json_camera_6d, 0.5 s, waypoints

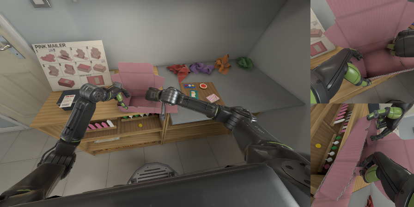R -9 -34 667, 14 0 99, -97 -20 14, 0, tips 14 45 120, 22 57 124, 1 55 123, -10 43 56, -22 42 51. L -169 -14 616, 40 57 72, 9 75 -65, 78, tips 15 1 124, 24 -93 125, 7 -93 125, -10 -40 66, -21 -39 59. Base. Head -8 52. Camera 542, 0 -62 -79
{"right": {"position": [-0.009, -0.034, 0.667], "rotation": [-0.195, 0.980, 0.027, -0.971, -0.197, 0.135], "gripper": 0.000, "thumb": [0.014, 0.045, 0.120], "index": [0.022, 0.057, 0.124], "middle": [0.001, 0.055, 0.123], "ring": [-0.010, 0.043, 0.056], "little": [-0.022, 0.042, 0.051]}, "left": {"position": [-0.169, -0.014, 0.616], "rotation": [0.912, -0.326, -0.248, 0.091, 0.752, -0.653], "gripper": 0.078, "thumb": [0.015, 0.001, 0.124], "index": [0.024, -0.093, 0.125], "middle": [0.007, -0.093, 0.125], "ring": [-0.010, -0.040, 0.066], "little": [-0.021, -0.039, 0.059]}, "base": [0.000, 0.000, 0.000], "head": [-0.141, 0.906]}

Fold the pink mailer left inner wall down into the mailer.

{"right": {"position": [-0.006, -0.027, 0.677], "rotation": [-0.192, 0.981, 0.011, -0.969, -0.192, 0.153], "gripper": 0.000, "thumb": [0.021, 0.075, 0.102], "index": [0.020, 0.039, 0.116], "middle": [0.005, 0.040, 0.114], "ring": [-0.010, 0.044, 0.055], "little": [-0.021, 0.041, 0.051]}, "left": {"position": [-0.170, -0.010, 0.620], "rotation": [0.910, -0.331, -0.248, 0.090, 0.743, -0.663], "gripper": 0.075, "thumb": [0.016, -0.003, 0.125], "index": [0.024, -0.093, 0.125], "middle": [0.006, -0.094, 0.125], "ring": [-0.010, -0.040, 0.067], "little": [-0.021, -0.040, 0.059]}, "base": [0.000, 0.000, 0.001], "head": [-0.141, 0.906]}
